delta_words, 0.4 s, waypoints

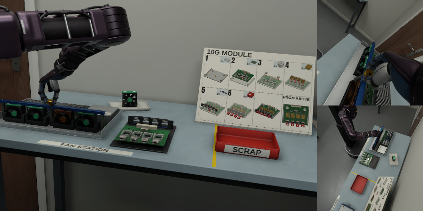R -346 351 1062, 1 100 0, -93 1 36, 18, tips 13 24 104, 20 53 104, 5 56 105, -8 36 47, -18 35 42. Base. Camera 447, 2 31 95, 100 -5 0

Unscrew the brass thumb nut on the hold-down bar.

R left 1 away 3 ccw 51 tipleft 1 close 15t499525490i499492498m500488495r500499500l500500500 B500500500
